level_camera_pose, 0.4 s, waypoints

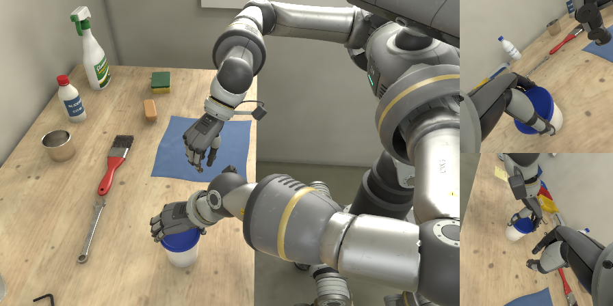R -48 546 513, -3 100 -3, -69 -4 -72, 6, tips 13 26 105, 13 52 106, 6 37 62, -8 34 55, -18 33 50. L -94 613 397, -2 99 12, 99 3 -12, 76, tips 13 6 104, 19 -81 106, 3 -83 106, -12 -84 103, -24 -80 90. Camera 696, 1 70 71, 100 -1 0
R488636378497600497431496428006t500500500i500500500m500500500r500500500l500500500 L476653349498599512599503488076t500500500i500500500m500500500r500500500l500500500

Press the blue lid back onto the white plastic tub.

R488636378497600497431496428005i500499499l500500499 L476651349499599512599503488060t501461500i498518502m500514499r502505501l501501500
